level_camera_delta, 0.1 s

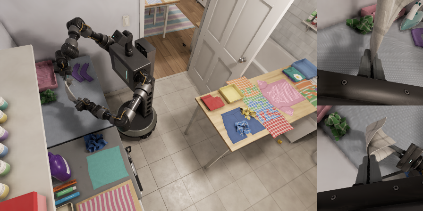R -601 1056 912, -21 98 -2, 98 21 5, 2. L -569 1271 852, -82 35 46, 51 8 86, 2. Base. Camera 2238, 8 83 56, 100 -9 0

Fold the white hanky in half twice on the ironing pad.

R500500500500500500501 L500500500500500500501 B500500500
